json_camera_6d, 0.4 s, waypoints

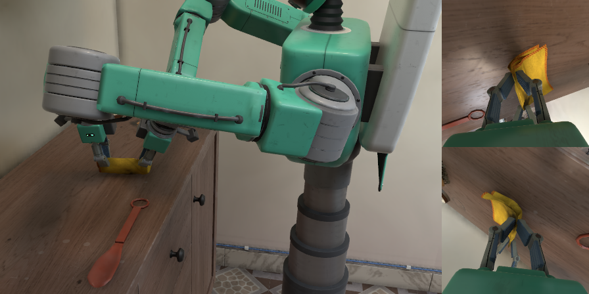R -186 31 1159, -41 58 70, -3 76 -65, 5. L -281 32 1161, 7 76 65, 3 -65 76, 6. Base. Camera 1390, 2 -92 -40
{"right": {"position": [-0.186, 0.031, 1.159], "rotation": [0.911, 0.288, 0.296, -0.030, 0.761, -0.648], "gripper": 0.005}, "left": {"position": [-0.281, 0.032, 1.161], "rotation": [-0.997, 0.037, 0.070, 0.028, -0.653, 0.757], "gripper": 0.006}, "base": [0.000, 0.000, 0.000]}

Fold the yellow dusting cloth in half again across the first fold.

{"right": {"position": [-0.186, 0.061, 1.139], "rotation": [0.907, 0.270, 0.323, -0.028, 0.803, -0.595], "gripper": 0.004}, "left": {"position": [-0.281, 0.059, 1.142], "rotation": [-0.997, 0.034, 0.074, 0.030, -0.691, 0.723], "gripper": 0.005}, "base": [0.000, 0.000, 0.000]}
